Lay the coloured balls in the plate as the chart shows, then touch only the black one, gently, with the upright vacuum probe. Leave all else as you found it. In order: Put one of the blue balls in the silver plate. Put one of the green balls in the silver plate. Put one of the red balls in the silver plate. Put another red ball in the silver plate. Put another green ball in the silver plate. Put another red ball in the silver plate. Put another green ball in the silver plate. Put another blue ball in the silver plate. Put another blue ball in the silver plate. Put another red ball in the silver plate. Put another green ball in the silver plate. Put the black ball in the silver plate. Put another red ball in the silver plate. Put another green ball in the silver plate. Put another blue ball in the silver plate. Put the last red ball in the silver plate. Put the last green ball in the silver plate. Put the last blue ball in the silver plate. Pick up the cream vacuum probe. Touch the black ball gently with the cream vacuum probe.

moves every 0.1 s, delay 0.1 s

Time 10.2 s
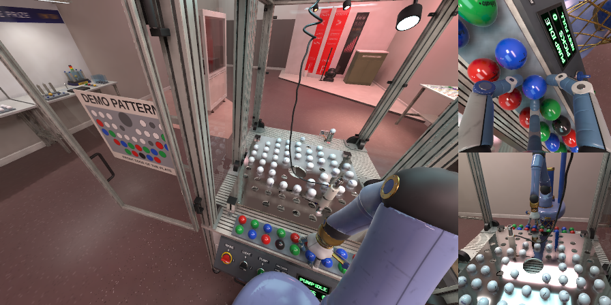C539 R589686307500600500401500483043t500470646i525515646m475515646e574547281 E520539

Rt500504499i494496498m505497498
Rt500507497i490494496m509495496
R500500500t500508497i490494496m509494496
Rm508495497
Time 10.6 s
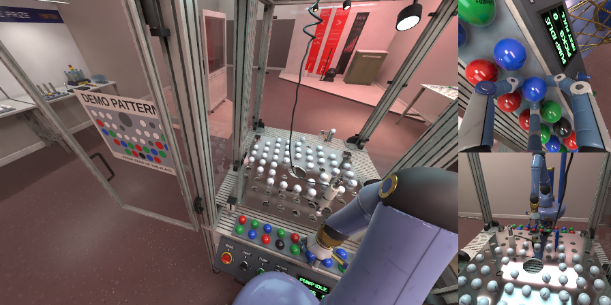C539 R589687307500600500401500483038t500472646i523514646m478513645e575547282 E520539

R500499500
R500495500
R500483500
R501471501
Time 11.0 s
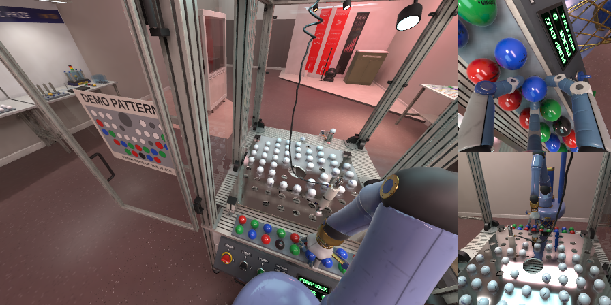C539 R589685307500600500401500483038t500472646i523514646m478513645e574547282 E520539

R505461506501501500500
R511456513501503501500
R521462523502505501500
R529473532502506502500
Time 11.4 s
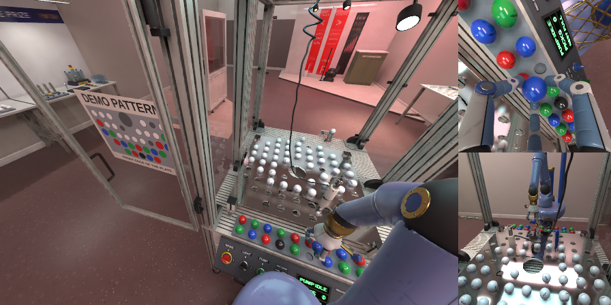C539 R592668311500600501401500486038t500472646i523514646m478513645e568540270 E520539

R534486538503506502500
R536494540503507502500
R536498540503507501500e520517525
R536500541504507501500e520519525
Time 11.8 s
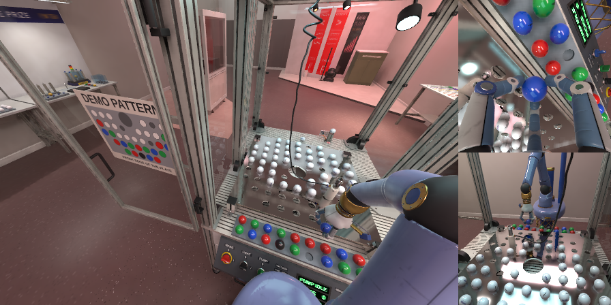C539 R606663327497600505400497496038t500472646i523514646m478513645e574543274 E520539

R535501541504507501500
R535503540504507501500
R534509539504506501500i491493496m508496497
R530515537503505500500
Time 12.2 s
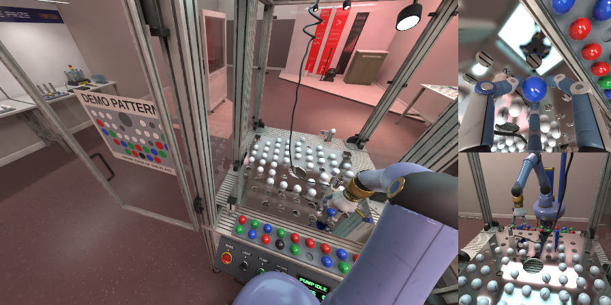C539 R621664345495599510400495506038t500472646i523514646m478513645e583552284 E520539

R521520527502504500500
R511522517502502500500
R504520508
R500515503
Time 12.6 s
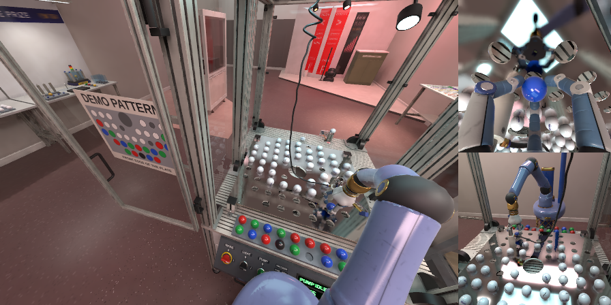C539 R629672355495599512401493510038t500472646i523514646m478513645e591564293 E520539

R500508501
R500502500
hold
hold
Rt500505498i493495497m506497498
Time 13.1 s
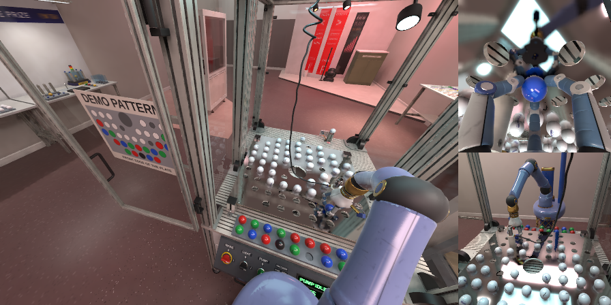C539 R629675355495599513401494510038t500472646i523514646m478513645e592566294 E520539

Rt500502499i498498499m502499499
Rt500499500i501500500m499500500
Rt500499500i501501500m499501500
Rt500498500i502501500m498501500
Rt500498500i502501500m498501500
Rt500495500i505503500m495503500
Ri506504501m495503501
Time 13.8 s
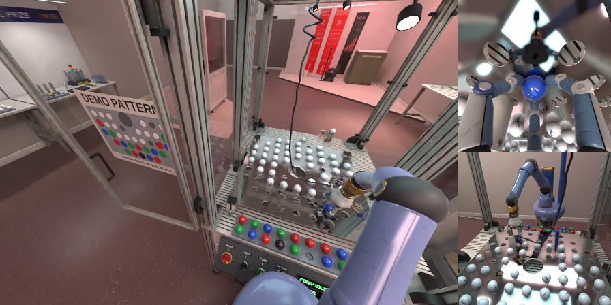C539 R629675355495599513401494510043t500469646i525514646m475514646e592566294 E520539

Ri507504501
Rt500499501i506503501m497502501
R500498499i506503501
R501487496
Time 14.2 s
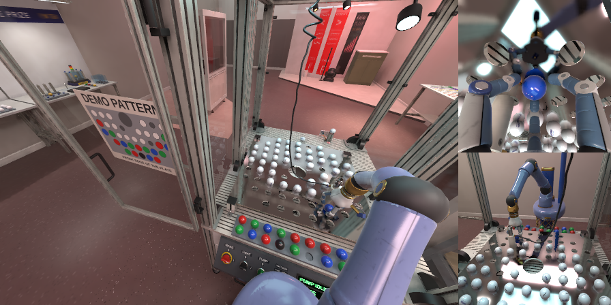C539 R629675355495599513401494510053t500465646i530517646m471517647e592566294 E520539

R502475489t500499500i502501501
R502473473499498499500i498499500
R503477458498496499500
R503485449497495499500
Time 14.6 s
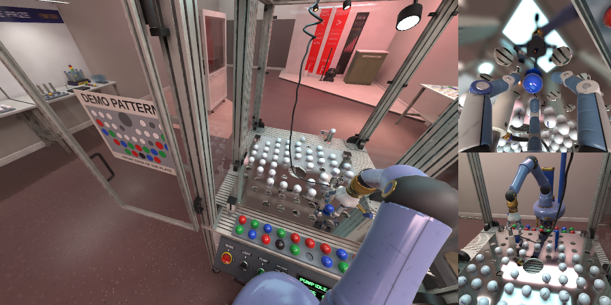C539 R630667349496599512401495509057t500464647i534519647m470518647e590559289 E520539

R504493446497494499500i498499500
R503498445496493499500e493484477
R503500445496492499500e492485479
R503500445496492498500
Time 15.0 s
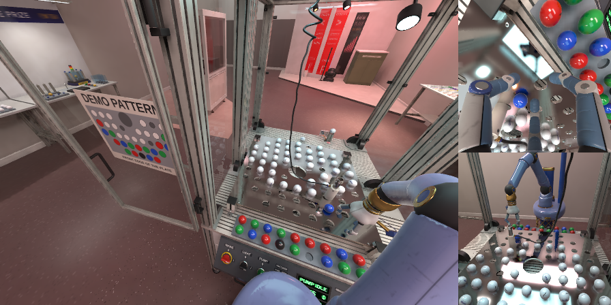C539 R631663327497600509400497500055t500464647i531518647m470518647e587550277 E520539

R503502444495492498500
R503507445495492499500
R503515449496493499500
R503526461497495499500
